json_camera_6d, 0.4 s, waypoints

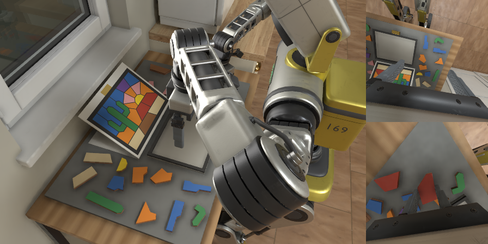R 137 -142 1176, -1 66 75, 66 57 -50, 40. L 12 3 678, 0 66 75, -33 70 -63, 110. Base. Camera 839, 0 -66 -75
{"right": {"position": [0.137, -0.142, 1.176], "rotation": [0.755, -0.488, 0.438, 0.655, 0.568, -0.498], "gripper": 0.040}, "left": {"position": [0.012, 0.003, 0.678], "rotation": [0.942, 0.253, -0.219, -0.335, 0.705, -0.626], "gripper": 0.110}, "base": [0.000, 0.000, 0.000]}

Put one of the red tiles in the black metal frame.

{"right": {"position": [0.104, -0.110, 1.134], "rotation": [0.963, -0.200, 0.183, 0.271, 0.722, -0.636], "gripper": 0.037}, "left": {"position": [0.012, 0.003, 0.678], "rotation": [0.942, 0.253, -0.219, -0.335, 0.705, -0.625], "gripper": 0.110}, "base": [0.000, 0.000, 0.000]}
